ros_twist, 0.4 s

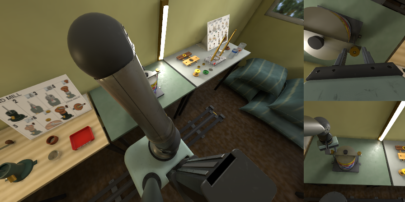R 455 -63 232, 0 0 -100, -40 92 0, 44. Camera -10 110 731, 45 -31 -84, -57 -82 0

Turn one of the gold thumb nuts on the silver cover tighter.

twist: {linear: {x: 0.002, y: -0.006, z: 0.046}, angular: {x: 0.00, y: 0.00, z: 0.07}}
gripper: {position: 0.044}
